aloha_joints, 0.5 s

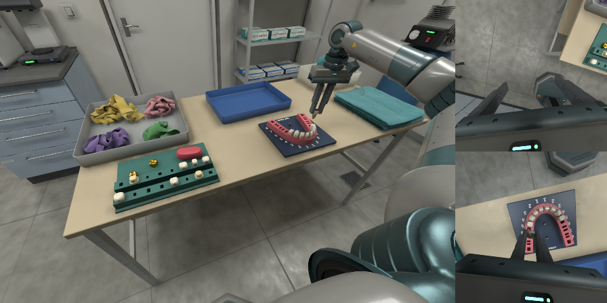R joints 98 77 -87 81 -89 101 -148, 534 -652 124, 0 1 -100, 46 89 1, 20. L joints 116 71 -84 116 113 -114 69, 440 421 264, 0 0 -100, 33 -94 0, 128. Torso joints 624. Base. Head -28 44. Camera 127 -39 513, 64 -33 -69, -46 -89 0
[2.032, 1.242, -1.463, 2.023, 1.969, -1.985, 1.212, 1.00, 1.718, 1.338, -1.524, 1.420, -1.557, 1.761, -2.582, 0.16, 0.624, 0.000, 0.000, 0.000, -0.481, 0.764]

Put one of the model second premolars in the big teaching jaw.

[2.032, 1.242, -1.463, 2.023, 1.969, -1.985, 1.213, 1.00, 1.668, 1.344, -1.536, 1.408, -1.572, 1.698, -2.632, 0.00, 0.624, 0.000, 0.000, 0.000, -0.480, 0.763]
